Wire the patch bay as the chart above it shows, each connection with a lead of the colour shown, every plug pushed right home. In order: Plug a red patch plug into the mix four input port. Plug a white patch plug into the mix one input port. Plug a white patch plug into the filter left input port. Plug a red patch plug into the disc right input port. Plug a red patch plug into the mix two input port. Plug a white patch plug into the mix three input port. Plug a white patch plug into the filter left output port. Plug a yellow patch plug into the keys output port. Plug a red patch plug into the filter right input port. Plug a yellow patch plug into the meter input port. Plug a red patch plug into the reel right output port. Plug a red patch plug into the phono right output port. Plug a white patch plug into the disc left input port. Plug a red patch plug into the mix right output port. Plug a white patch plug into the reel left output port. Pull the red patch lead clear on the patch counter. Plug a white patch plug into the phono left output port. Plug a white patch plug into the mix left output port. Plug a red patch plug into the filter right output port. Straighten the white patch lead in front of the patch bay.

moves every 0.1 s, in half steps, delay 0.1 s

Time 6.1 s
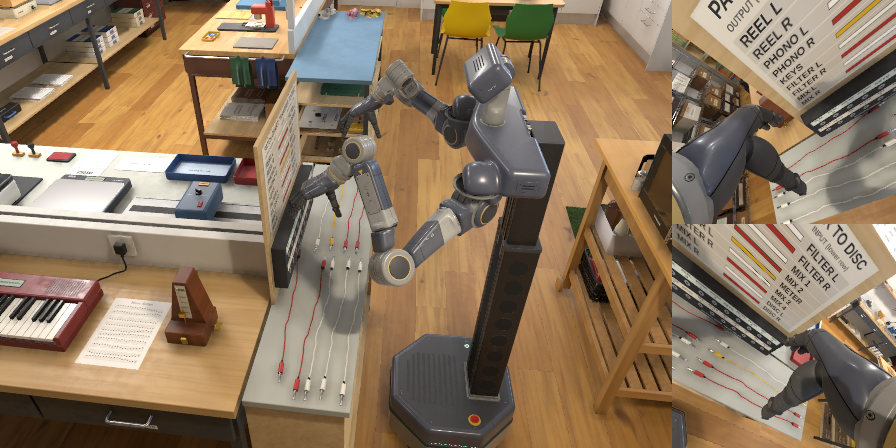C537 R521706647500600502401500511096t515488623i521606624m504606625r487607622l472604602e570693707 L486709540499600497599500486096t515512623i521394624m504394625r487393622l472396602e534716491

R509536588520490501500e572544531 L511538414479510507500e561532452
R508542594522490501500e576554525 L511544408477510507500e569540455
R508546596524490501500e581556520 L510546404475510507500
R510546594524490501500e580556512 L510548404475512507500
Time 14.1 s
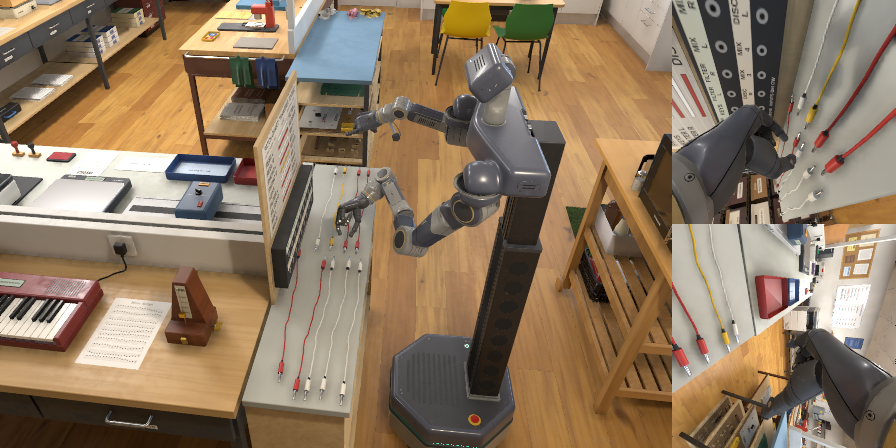C537 R527754740484571569403501477072t515488623i515606624m506543575r490540566l479539560e633735701 L507785615482570431598510485012t515473624i515434625m506457574r490460566l479460560e558759569

L504516516502500504500
hold
L502502498
hold
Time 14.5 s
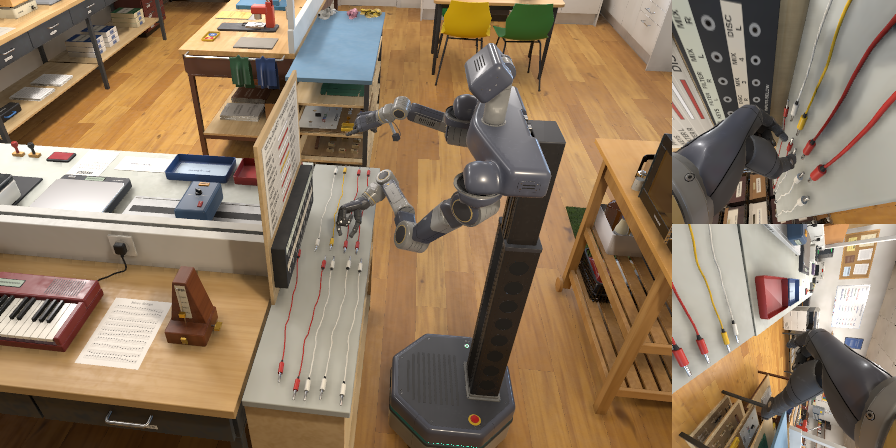C537 R527754740484571569403501477072t515488623i515606624m506543575r490540566l479539560e633735701 L508789618481570431598513486012t515473624i515434625m506457574r490460566l479460560e559758573

hold
L502498498
hold
hold
L501498496
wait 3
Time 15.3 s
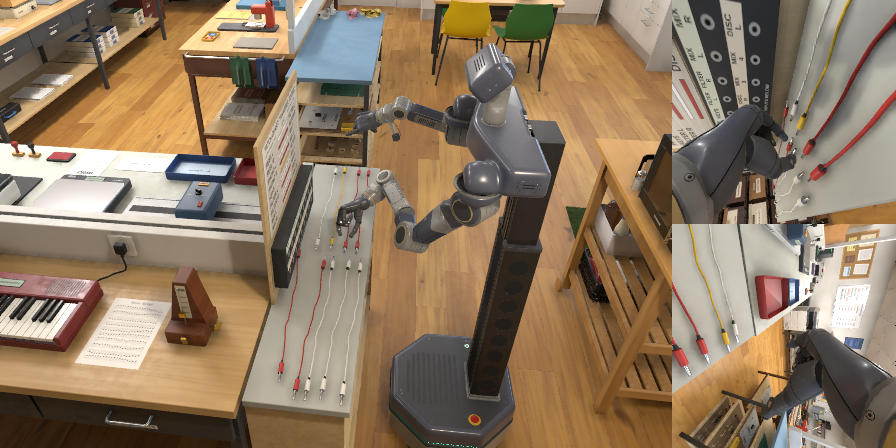C537 R527754740484571569403501477072t515488623i515606624m506543575r490540566l479539560e633735701 L508789618481570431598513485012t515473624i515434625m506457574r490460566l479460560e559758572

L500510498
L500522496500498500500
L501528494
L501526496
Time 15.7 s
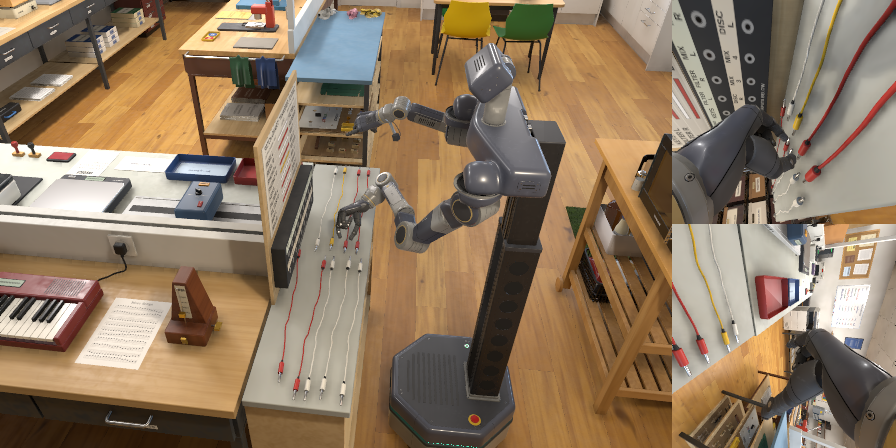C537 R527754740484571569403501477072t515488623i515606624m506543575r490540566l479539560e633735701 L507792618482570431598512486012t515473624i515434625m506457574r490460566l479460560e559758572

L502520498
L500514498
L498510498
L498506498
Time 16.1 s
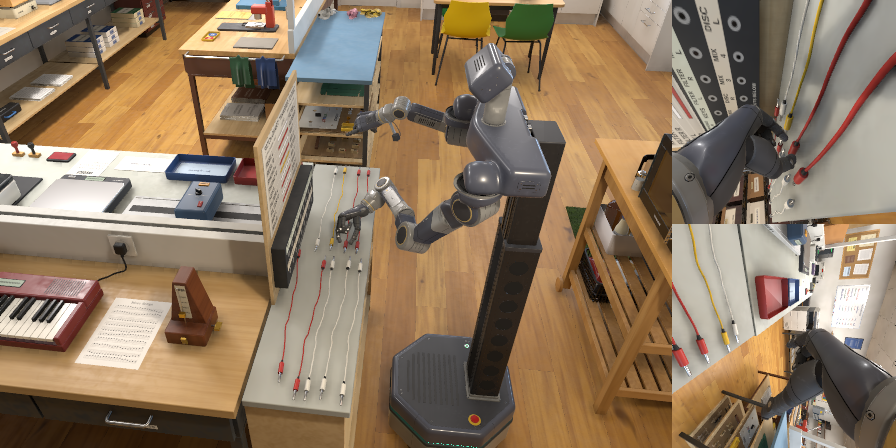C537 R527754740484571569403501477072t515488623i515606624m506543575r490540566l479539560e633735701 L507797618482570431598512486012t515473624i515434625m506457574r490460566l479460560e560758572

L498504498
L498506498
L498506500
L500506500
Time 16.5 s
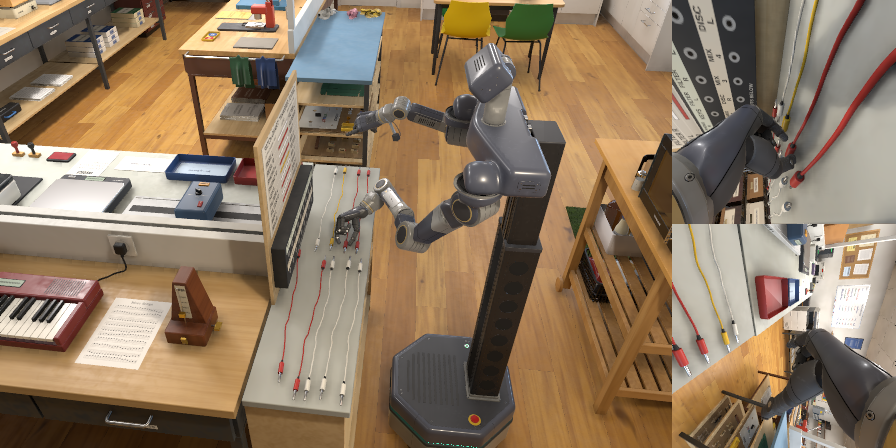C537 R527754740484571569403501477072t515488623i515606624m506543575r490540566l479539560e633735701 L506798618482570431598512486013t514473624i515434625m506457574r490460566l479460560e560758573

L502506498
Lt503499501
Lt504499501
Lt504496501i500504500
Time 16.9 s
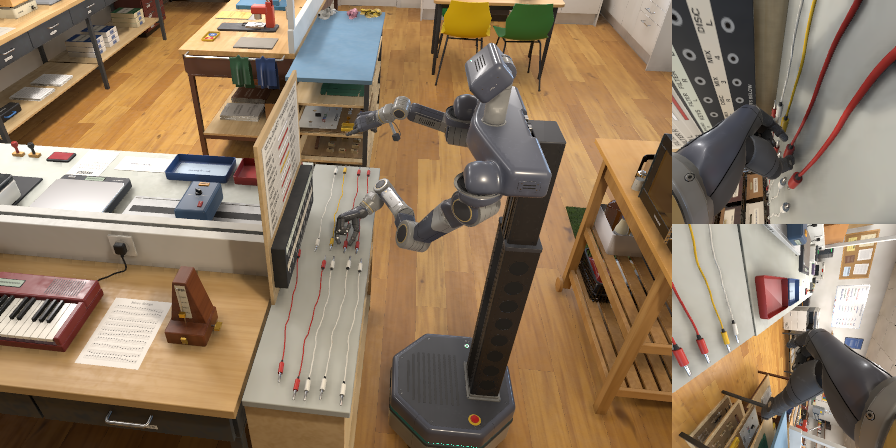C537 R527754740484571569403500477072t515488623i515606624m506543575r490540566l479539560e633735701 L506799618481570431598512486012t512473624i515434625m506457574r490460566l479460560e560758574

Lt503494500i500505500
Lt503493500i500505500
L499504494t503493500i500505500
L499502494t504494500i501505500
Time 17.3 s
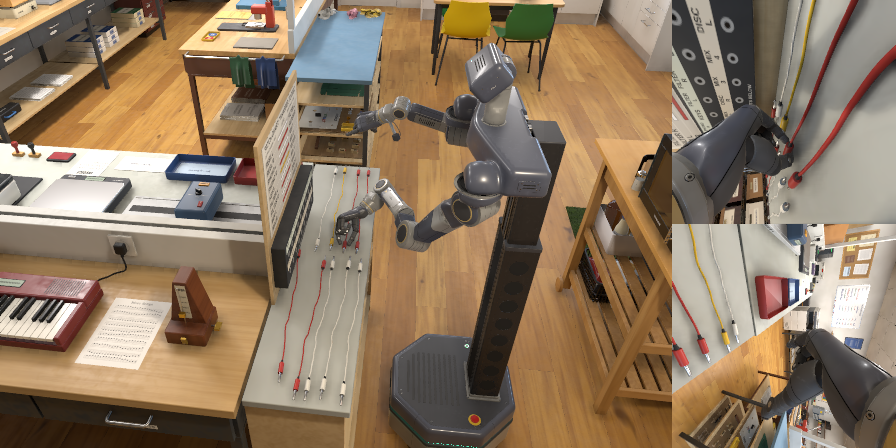C537 R527754740484571569403500477072t515488623i515606624m506543575r490540566l479539560e633735701 L506799618482570431598512486006t511469625i515439626m506457574r490460566l479460560e560758574

Lt504493500i501506500
Lt504495499i501504499
Lt504488496i501510496m500500498r500500498l500500498
Lt505482493i503516493m500500497r500500497
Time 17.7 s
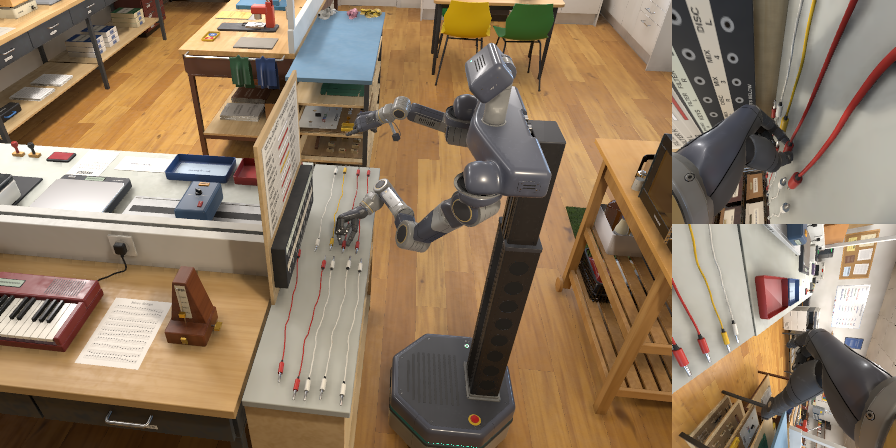C537 R527754740484571569403500477072t515488623i515606624m506543575r490540566l479539560e633735701 L506799618482570431598512486002t511466625i516442626m506457574r490460566l479460560e560758573

Lt505480492i503518492m500500497r500500497l501500497
Lt505480493i503518493m500500497r500500497
Lm500500497r500500497l501499498
Lm500500497r500500497l500500498
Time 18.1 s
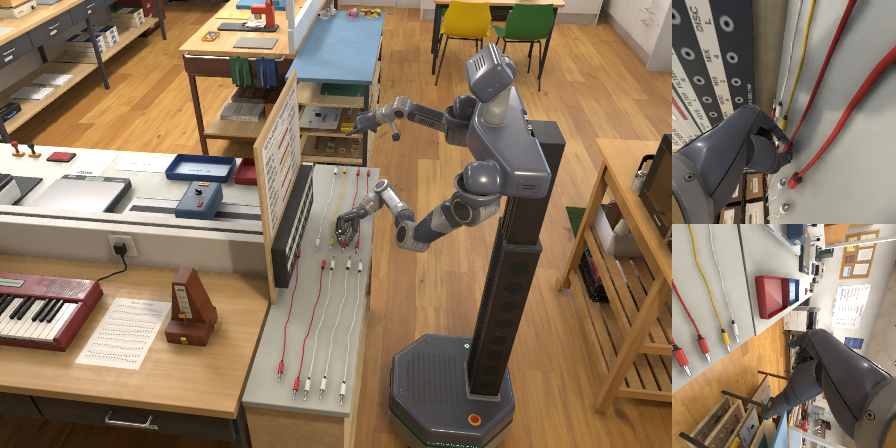C537 R527754740484571569403501477072t515488623i515606624m506543575r490540566l479539560e633735701 L506799618482570431598512486000t511465624i516442625m506456570r490460562l479460556e560758573

L502498498
L502486500500502496500m500500497r500500497l500500498
L500470504499508492500t505484495i503516494m500500497l500499498
L499448510499516488500t504489497i502510496m500500497r500499497l500499498
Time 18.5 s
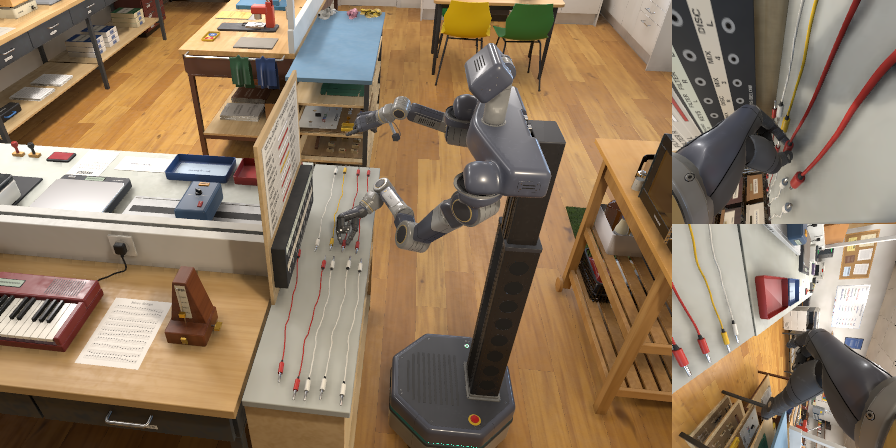C537 R527754740484571569403501477072t515488623i515606624m506543575r490540566l479539560e633735701 L506797618482570431598510485001t512465624i516442625m506456567r490460559l479460554e560758573

L500432516497524488500t503491498i501508497m500500497l500499498
L498430518497532490500m500499498
L496436517497536492500m500499498r499499499l500499499
L494444513498538496500
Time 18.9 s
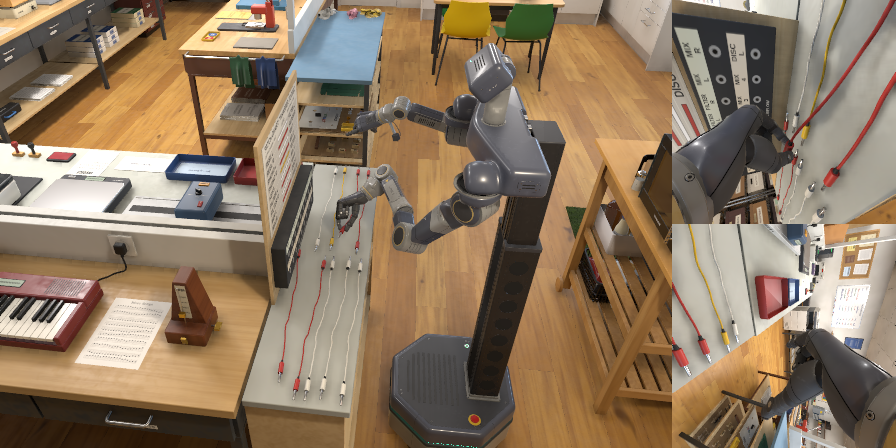C537 R527754740484571569403500477072t515488623i515606624m506543575r490540566l479539560e633735701 L505783623474571434594502465002t513466625i516442625m507455564r490459557l478459552e557758571

L492450513500538498500
L494458513500536498500r500498500
L494462513500538500500
L493468511500538502500
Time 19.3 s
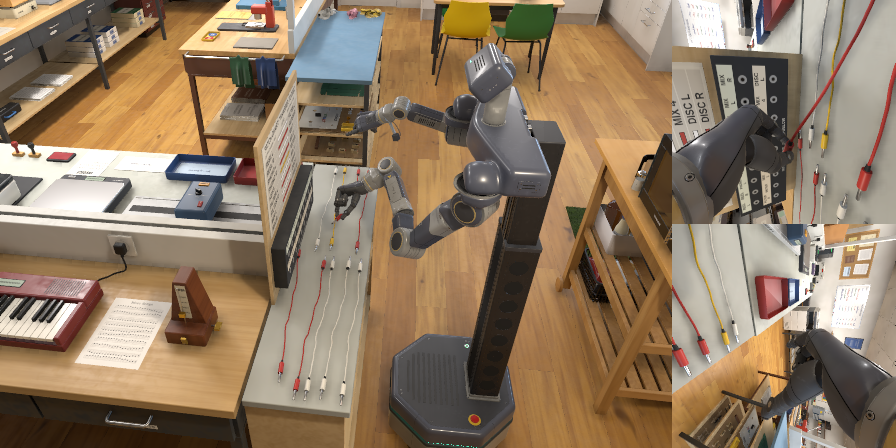C537 R527754740484571569403501477072t515488623i515606624m506543575r490540566l479539560e633735701 L503773626458571443580500440002t513466625i516442625m507455563r490457556l478458551e555759566

L493472511500538500500
L492476513500538500500
L492480513500538500500t501489496i501509497
L494484513502538500500t502487496i502511496
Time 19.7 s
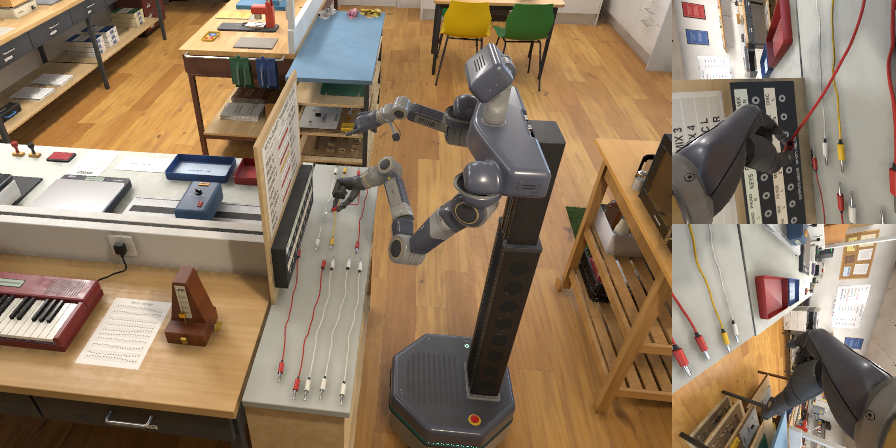C537 R527754740484571569403501477072t515488623i515606624m506543575r490540566l479539560e633735701 L500767630443570458559500419002t513466625i516442625m507455563r490457556l478458551e554761561

L494488513502538500500t501489497i501509497r500500499
L494492513500536500500t502487496i502511496e491504473
L492496513500536500500t502489497i502510497e489502473
L492496513502538500500t502487496i502511496
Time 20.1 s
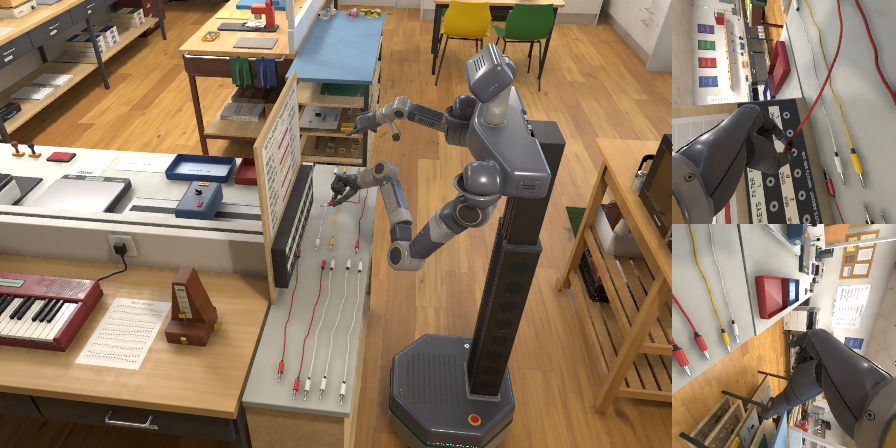C537 R527754740484571569403501477072t515488623i515606624m506543575r490540566l479539560e633735701 L498765634433571476534500406002t512465624i516442625m507455563r490457556l478458551e553762555

L491498511502538500500t501489497i501510497
L491504509500538500500t502488496i502512496
L489510509500538500500t502486495i502513495
L489526507500534500500t503484495i503515495
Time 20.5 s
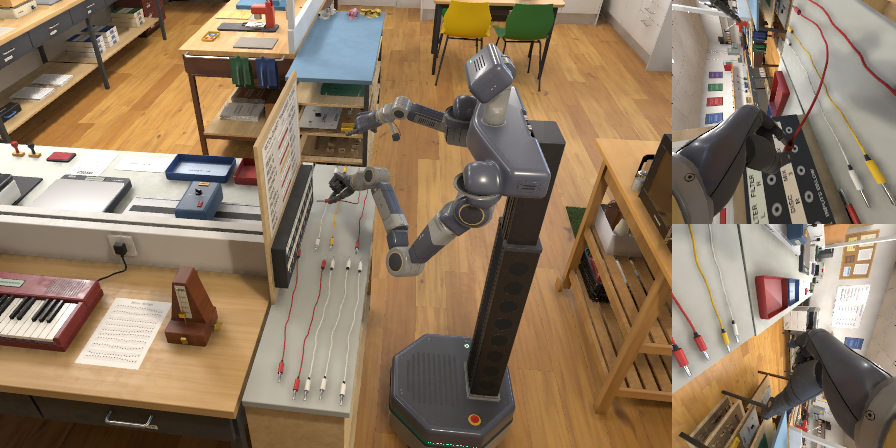C537 R527754740484571569403500477072t515488623i515606624m506543575r490540566l479539560e633735701 L495766638429571496505500400001t512465624i516442625m507455563r490457556l478458551e551763549

L488538503500528500500t503482494i502517493
L488540500502518500500t503484495i502515494
L490532497502508500500t503490498i501510497
L492518499500504500500t503491498i502508498
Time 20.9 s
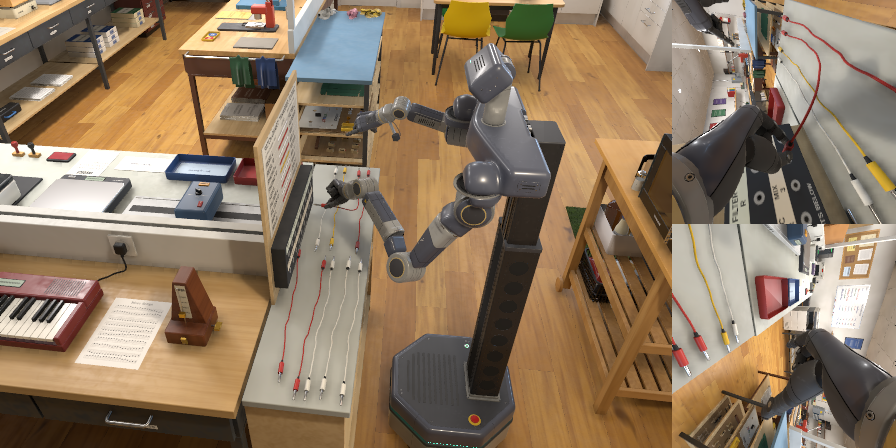C537 R527754740484571569403501477072t515488623i515606624m506543575r490540566l479539560e633735701 L492774640430571509488500401001t511465624i516443625m507455563r490457556l478458551e551764544

L494504499i501508497
L498498498t502491497i501509497
L500498498
hold
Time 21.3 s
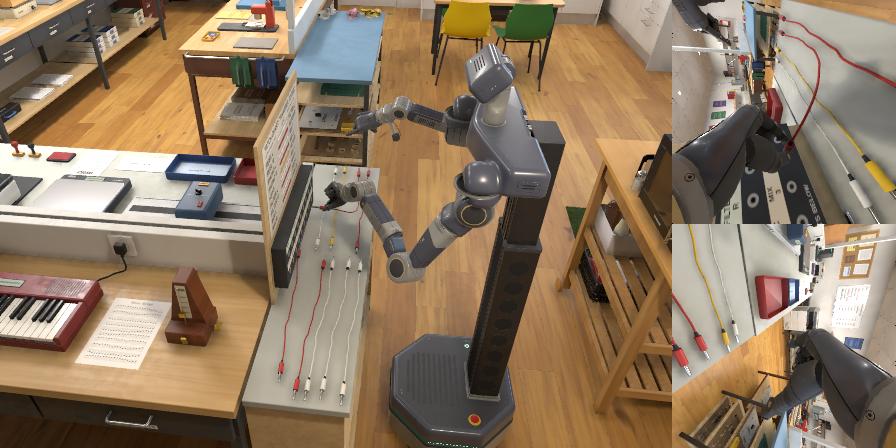C537 R527754740484571569403501477072t515488623i515606624m506543575r490540566l479539560e633735701 L491775640430571509487500401002t512465625i516442626m507455563r490457556l478458551e551764544

hold
hold
L498500500502498498500
L495502505501498494500
L493500505
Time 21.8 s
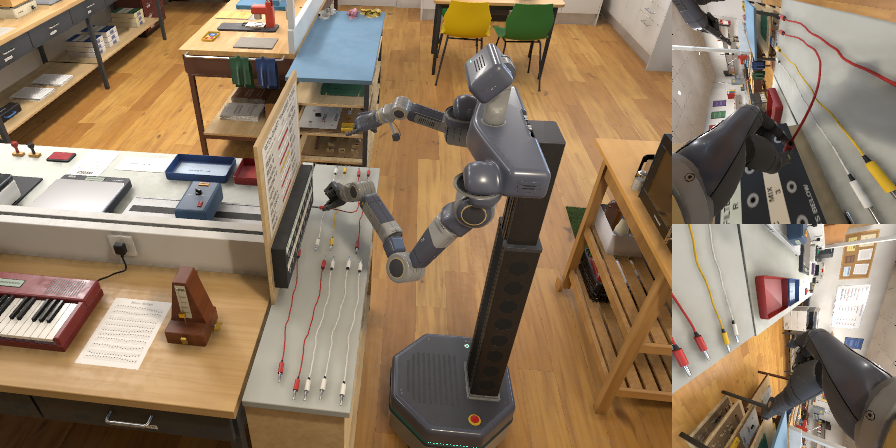C537 R527754740484571569403501477072t515488623i515606624m506543575r490540566l479539560e633735701 L490775640430571509487500401002t512465624i516442626m507455563r490457556l478458551e551763544

L494498501500498498500
L496498499
L498498498
L498498498
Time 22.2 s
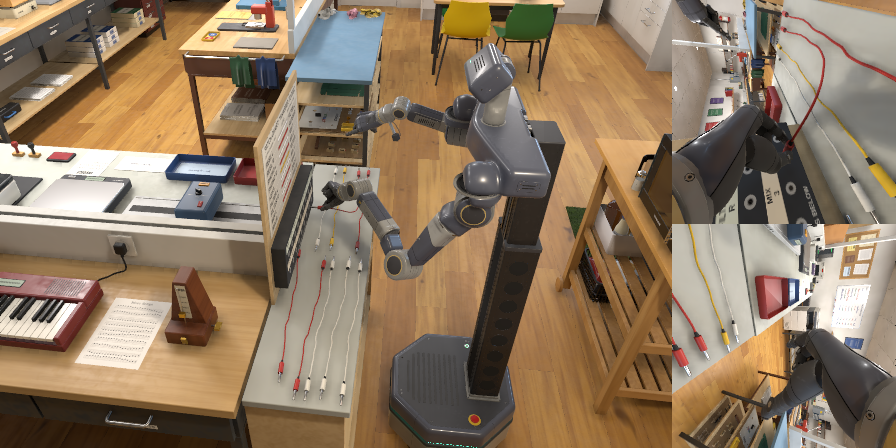C537 R527754740484571569403501477072t515488623i515606624m506543575r490540566l479539560e633735701 L489776641432573508489500401002t512465624i516442626m507455563r490457556l478458551e549762545

L496498499
L494498497
L494498499
L492500499
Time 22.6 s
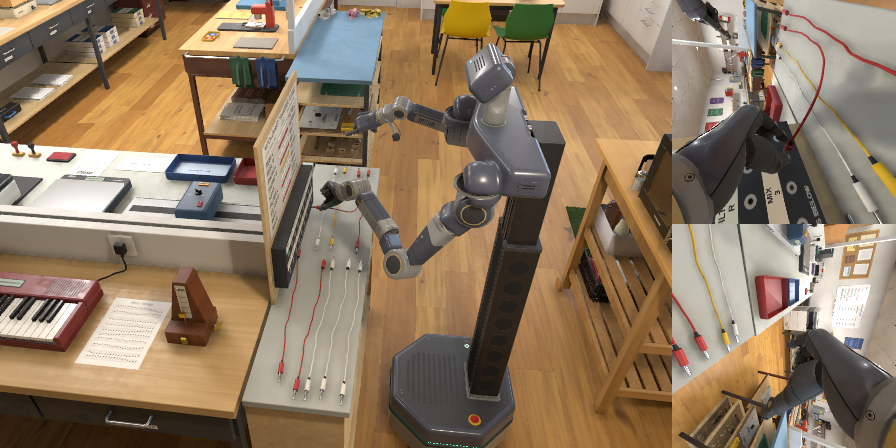C537 R527754740484571569403501477072t515488623i515606624m506543575r490540566l479539560e633735701 L488776641432573508488500401002t512465624i516442626m507455563r490457556l478458551e549762546

L492500499
L490498499
L490498499
L490498499t501490497i502511496
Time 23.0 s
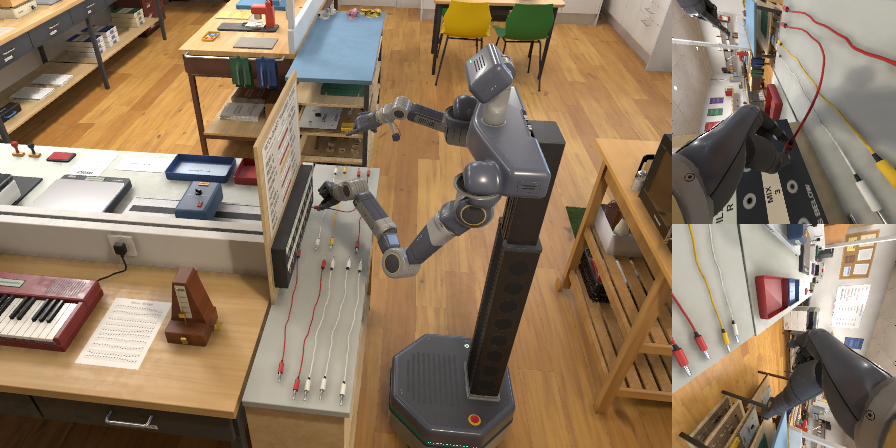C537 R527754740484571569403500477072t515488623i515606624m506543575r490540566l479539560e633735701 L486776642432573508488500401002t513465624i516442626m507455563r490457556l478458551e548761546

L504498498t500487496i502513495
hold
L504502498
L504500498
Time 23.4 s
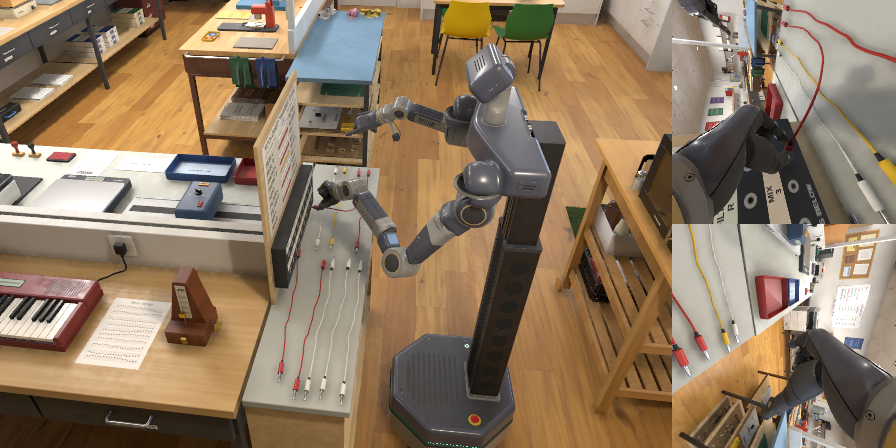C537 R527754740484571569403501477072t515488623i515606624m506543575r490540566l479539560e633735701 L485776642432573508489501401001t512465624i517443625m507455563r490457556l478458551e547761546

hold
hold
Lt504490497i501508497
L502498498t505485495i502513495
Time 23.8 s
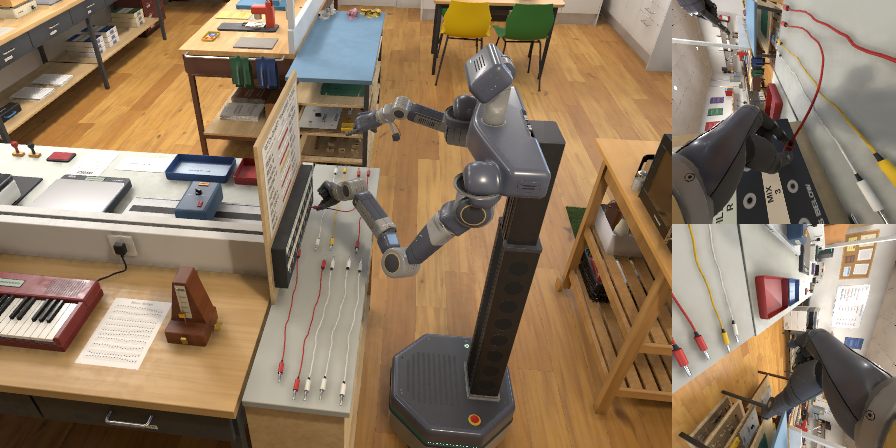C537 R527754740484571569403501477072t515488623i515606624m506543575r490540566l479539560e634735701 L485776642432573508489500401001t512465624i516443625m507455563r490457556l478458551e548761546

L500498498t504486496
Lt501494498i501506498
L500498498t499501500i499500500
Lt499502500i500498500
L500498496500502502500t499503500i500497500
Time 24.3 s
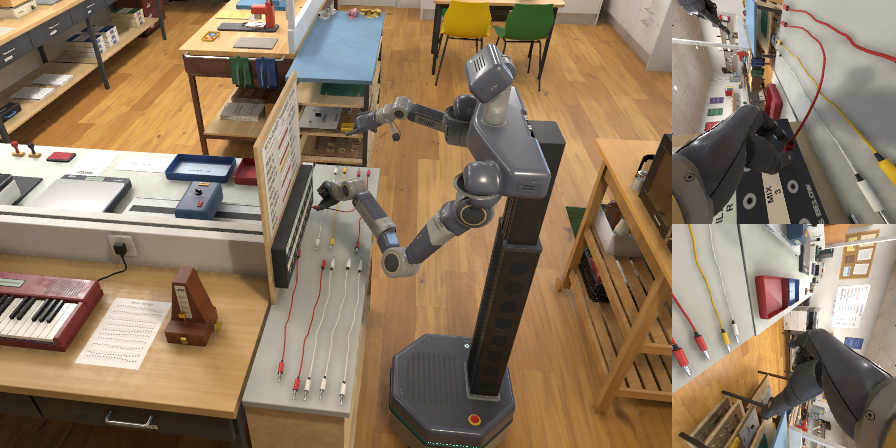C537 R527754740484571569403500477072t515488623i515606624m506543575r490540566l479539560e634735701 L485776642432573508488500401003t513467624i516441626m507455563r490457556l478458551e547761546

L501500496t500504500i500496500
L505500495500502504500t500503500
L507498495500502504500t501502500m500501503r500502502l500501502
L505498495500502502500t503497500i499502500m500501511r500503510l501503507
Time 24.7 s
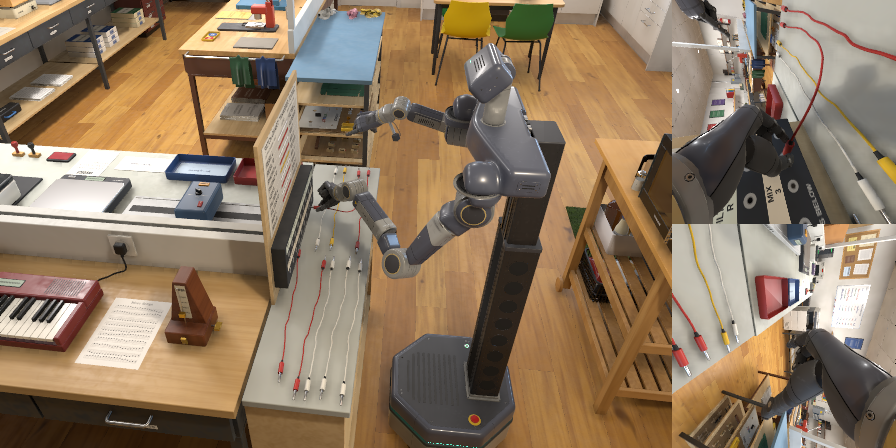C537 R527754740484571569403501477072t515488623i515606624m506543575r490540566l479539560e633735701 L485776641431571509487500401009t512470624i516437626m507455563r490457556l478458551e548761546

L501498496500502502500t503494500i500505500m500501511l501503508
Li500505500
Lt501495500i501506500
Lt500498499i500504499
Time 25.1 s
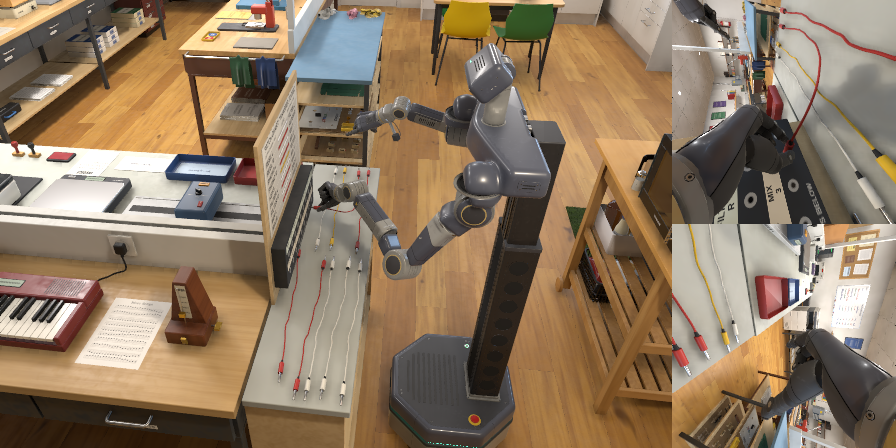C537 R527754740484571569403501477072t515488623i515606624m506543575r490540566l479539560e634735701 L485776641430571510486500401003t515466625i516440626m507457574r490460566l479461559e548761545

Lt501486495i502515494m500500498r500500499l500499499
L500498498t503474489i505526487m500500497r500500497l501500497
L500498498t504469486i506531484m500500497l501500497
L498498498m500500497r500500497l501499497
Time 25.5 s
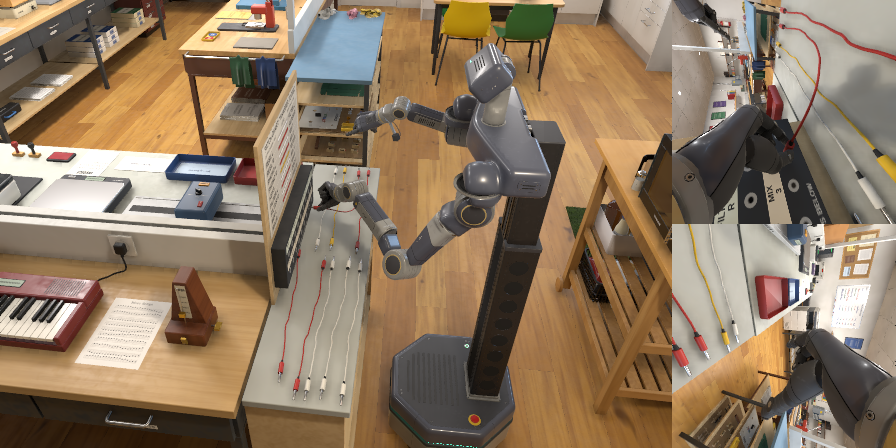C537 R527754740484571569403501477072t515488623i515606624m506543575r490540566l479539560e633735701 L485776641430571510486500401000t515465624i516443625m507456572r490460564l479461557e548761545

L496498499t504469486m500500497r500500497l501499497
L494500499m500500497
L488500498m500500497r500500497l500500498
L482500498
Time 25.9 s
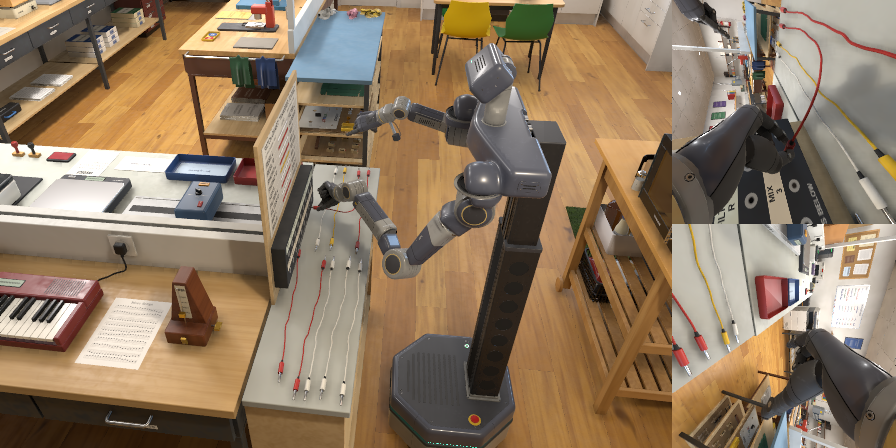C537 R527753740484571569403500477072t515488623i515606624m506543575r490540566l479539560e633735701 L485776641430571510486500401000t516464624i516443625m507456568r490460560l479460554e548761545

L480500499m500500497r500499497l500500498
L479500497
L477500497m500500497l500499499
L473500497
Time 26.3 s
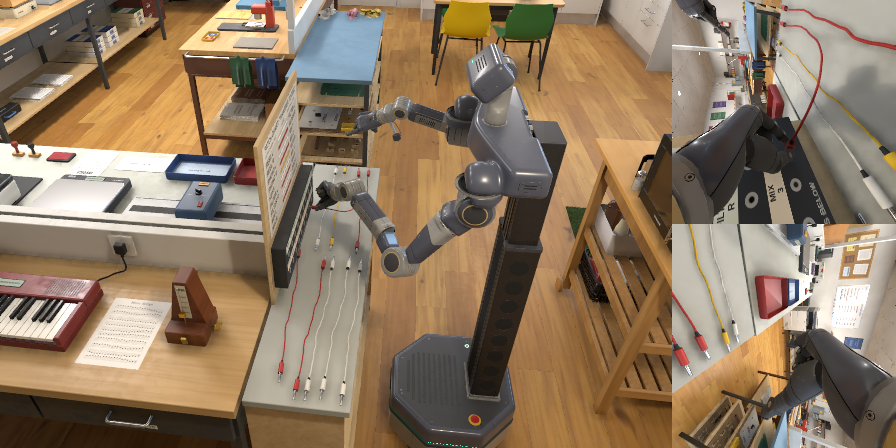C537 R527753740484571569403500477072t515488623i515606624m506543575r490540566l479539560e633735701 L483775642430571510485500401000t517464624i517443625m507456565r490459557l479460552e546760546

L471502498500498502500m500499498r500499499l500499499
L477502497t502473488i505527487
Lt501487495i502513495
L487500496t500501500i500499500m500501501r500501501l500500501
